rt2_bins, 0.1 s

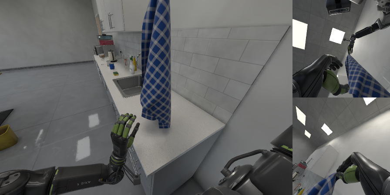R 463 -312 698, 91 -25 -34, 32 -9 94, 0, tips 16 39 125, 21 49 125, 6 48 126, -13 47 122, -27 49 109. L 374 -136 217, 49 -79 38, 20 -32 -93, 59, tips 15 -10 124, 21 -84 125, 4 -84 125, -12 -85 122, -28 -87 109. Head -28 33. Camera 101 -44 524, 74 -39 -55, -47 -88 0

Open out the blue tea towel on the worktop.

0 128 128 128 128 128 128 255 128 128 128 128 128 128 128 128 128 128 128 128 128 128 128 128 128 128 128 128 128 98 128 128 128 128 128 128 128 128 128 128 128 128 128 128 128 128 128
